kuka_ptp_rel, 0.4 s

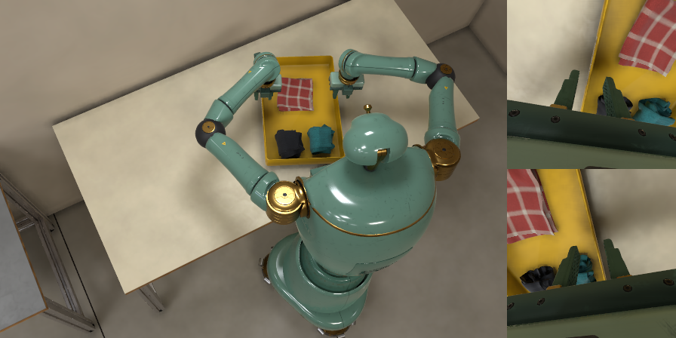R joints 90 32 -81 106 122 -118 126, 473 -120 932, 0 0 -100, -25 -97 0, 36. L joints 93 32 -84 91 119 -111 80, 543 148 931, 4 -1 -100, -25 -97 0, 36. Torso joints 281. Base. Camera -355 519 2679, 34 -14 -93, -29 -96 3

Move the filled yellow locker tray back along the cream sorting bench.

R: PTP_REL {A1 -6.70, A2 0.01, A3 0.99, A4 -1.12, A5 -7.41, A6 2.16, A7 -3.00}
L: PTP_REL {A1 -9.77, A2 5.91, A3 1.51, A4 13.22, A5 -25.89, A6 13.63, A7 2.41}
